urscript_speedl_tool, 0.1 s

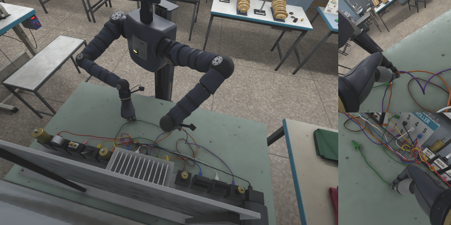R -165 847 529, 18 98 1, 8 0 -100, 0, tips 13 44 125, 17 49 125, 6 45 63, -10 43 56, -22 42 51. L 102 773 436, 17 98 -5, -27 0 -96, 0, tips 16 -40 126, 18 -51 126, 7 -44 65, -10 -42 58, -21 -41 52. Base. Camera 862, 4 82 57, 100 -5 0

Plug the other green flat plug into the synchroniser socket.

speedl(in_tool([-0.052, -0.023, -0.009, 0.00, 0.00, 0.00]), a=5) # right
rq_move(255) # right
set_thumb([0.000, 0.000, 0.000]) # right
set_index([0.000, 0.000, 0.000]) # right
set_middle([0.000, 0.000, 0.000]) # right
set_ring([0.000, 0.000, 0.000]) # right
set_little([0.000, 0.000, 0.000]) # right
speedl(in_tool([0.000, 0.000, 0.000, 0.00, 0.00, 0.00]), a=5) # left
rq_move(254) # left
set_thumb([0.000, 0.000, 0.000]) # left
set_index([0.000, 0.000, 0.000]) # left
set_middle([0.000, 0.000, 0.000]) # left
set_ring([0.000, 0.000, 0.000]) # left
set_little([0.000, 0.000, 0.000]) # left
set_base([0.000, 0.000, 0.00])
